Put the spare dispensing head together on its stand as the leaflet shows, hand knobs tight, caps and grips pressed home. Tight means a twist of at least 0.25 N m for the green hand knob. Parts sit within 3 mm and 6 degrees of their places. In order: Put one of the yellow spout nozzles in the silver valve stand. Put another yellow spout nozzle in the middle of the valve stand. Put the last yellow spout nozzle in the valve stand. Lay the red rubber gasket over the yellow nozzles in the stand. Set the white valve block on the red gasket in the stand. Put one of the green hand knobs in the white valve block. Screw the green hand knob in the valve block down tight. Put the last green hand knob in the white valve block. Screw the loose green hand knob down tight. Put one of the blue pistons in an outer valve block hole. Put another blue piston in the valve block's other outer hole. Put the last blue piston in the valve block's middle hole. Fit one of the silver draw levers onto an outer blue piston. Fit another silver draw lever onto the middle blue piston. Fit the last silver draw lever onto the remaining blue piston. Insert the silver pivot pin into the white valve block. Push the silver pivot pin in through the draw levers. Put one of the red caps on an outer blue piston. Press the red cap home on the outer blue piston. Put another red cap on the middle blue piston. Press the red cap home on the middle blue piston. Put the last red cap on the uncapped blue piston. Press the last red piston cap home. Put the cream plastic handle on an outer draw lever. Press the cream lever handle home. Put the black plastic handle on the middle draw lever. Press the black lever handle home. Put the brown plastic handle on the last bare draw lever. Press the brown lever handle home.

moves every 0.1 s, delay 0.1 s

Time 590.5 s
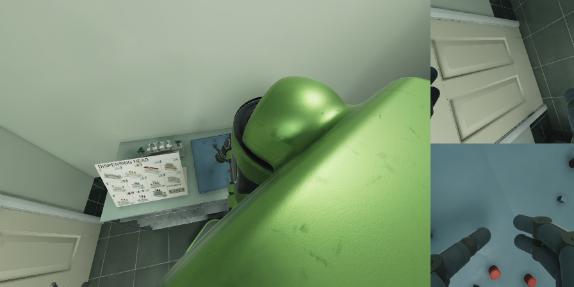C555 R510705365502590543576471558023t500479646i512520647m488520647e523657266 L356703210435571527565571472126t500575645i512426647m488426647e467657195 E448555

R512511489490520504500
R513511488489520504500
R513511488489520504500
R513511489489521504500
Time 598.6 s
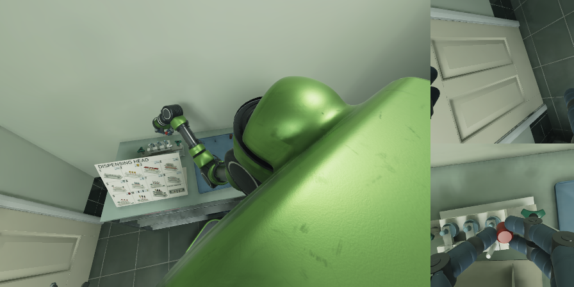C555 R419672387486595527598509519009t500486645i512511646m488514647e497649314 L357704207435571527565571473126t500575645i512426647m488426647e468659193 E448555

R448498486494497499500
R449500485493496498500
R451504485492495495500
R460512488491495492500t500505498i500498499m500494498
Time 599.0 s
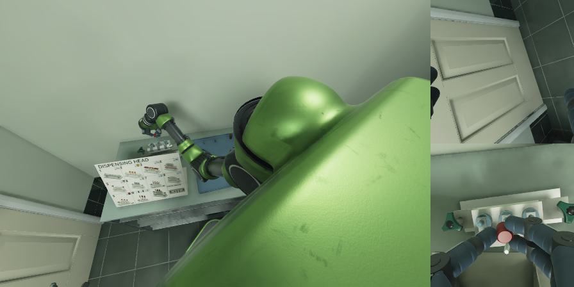C555 R402672383488598519597508523009t500486645i512511646m488514647e486643318 L357704207435571527565571473126t500575645i512426647m488426647e468659193 E448555

R473522492489497490500t500506498i500497499
R486527496489498489500
R494526499490499490500
R498520500492500492500m500493498
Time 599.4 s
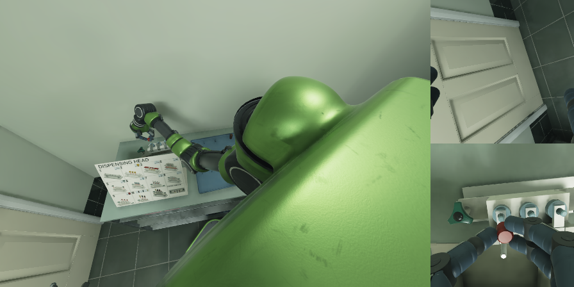C555 R396680381500600506597499525008t500487645i512511646m488514647e477634324 L358704207435571527565571473126t500575645i512426647m488426647e469659193 E448555

R500513500494500494500
hold
R500502499t500503499i500499500m500495498
hold
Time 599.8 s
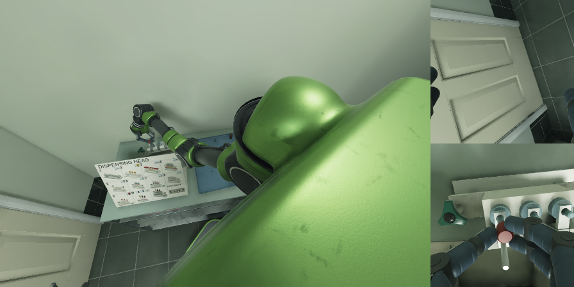C555 R395684380505600501597495525008t500487645i512511646m488514647e474631326 L358704207435571527565571473126t500575645i512426647m488426647e469658193 E448555

hold
R501499500
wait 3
R501500499
R500501499500500499500
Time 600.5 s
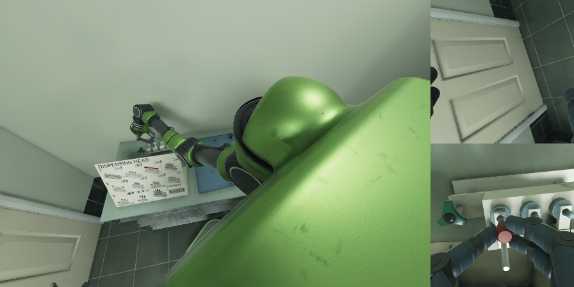C555 R395684380505600501597495525009t500487645i512511646m488514647e474630326 L358704207435571527565571473126t500575645i512426647m488426647e469658193 E448555

R499503500
R498504500
R498503500
R499503500
